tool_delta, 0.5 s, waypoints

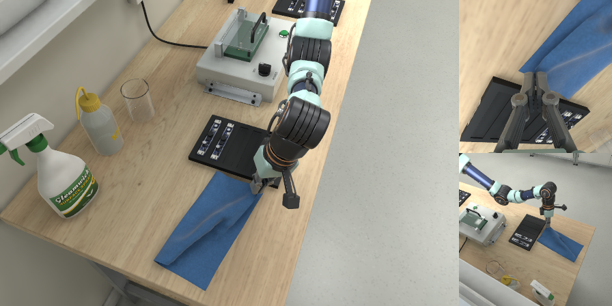R 57 664 390, -26 96 4, -94 -24 -26, 1. Base. Camera 703, -1 81 59, 100 1 0

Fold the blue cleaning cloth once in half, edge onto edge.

R503494505500500500499 B500500500
